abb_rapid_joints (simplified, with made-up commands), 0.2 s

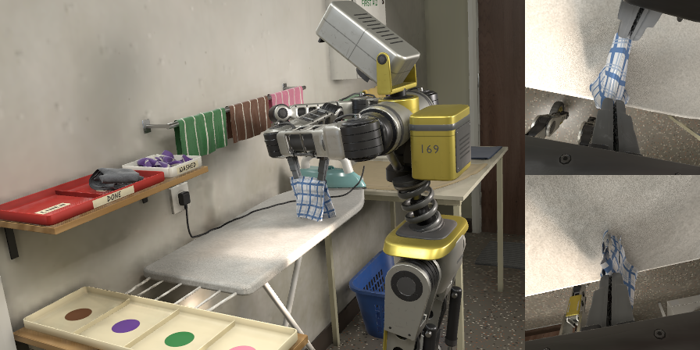R joints 84 34 -81 85 94 -103 -128, 461 -161 1037, -22 0 -98, 0 -100 0, 2. L joints 84 -15 -85 81 69 -97 95, 369 -162 1036, 24 1 -97, 0 -100 -1, 2. Torso joints 490. Base. Camera -519 1483 1513, 55 -80 -24, -84 -54 -10
T_ROB_R: MoveAbsJ [84.0,33.6,-81.4,84.7,94.4,-102.5,-128.2], v10, fine, tool0;
T_ROB_R: g_MoveTo 1.7;
T_ROB_L: MoveAbsJ [83.5,-15.4,-85.3,81.3,68.9,-97.1,94.6], v10, fine, tool0;
T_ROB_L: g_MoveTo 2.0;
Set_torso [490.0];
Set_base [0.0,0.0,0.0];

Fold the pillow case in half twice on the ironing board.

T_ROB_R: MoveAbsJ [83.9,33.6,-81.4,84.7,94.3,-102.4,-128.2], v10, fine, tool0;
T_ROB_R: g_MoveTo 0.0;
T_ROB_L: MoveAbsJ [83.5,-15.4,-85.2,81.4,69.0,-97.1,94.6], v10, fine, tool0;
T_ROB_L: g_MoveTo 0.1;
Set_base [0.1,0.0,0.0];
